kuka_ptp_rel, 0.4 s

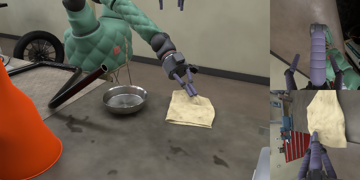R joints 17 36 61 26 -121 27 153, 787 -439 931, 73 -48 -49, -69 -47 -56, 4. L joints -30 37 6 78 -19 69 38, 540 -56 1126, 0 0 -100, 0 -100 0, 102. Torso joints 262. Camera 1027 -1122 1323, -50 73 -46, 84 54 -5

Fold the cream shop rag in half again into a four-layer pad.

R: PTP_REL {A1 3.26, A2 4.07, A3 -22.89, A4 17.77, A5 23.56, A6 -11.46, A7 -14.89}
R: GRIP(0.0)
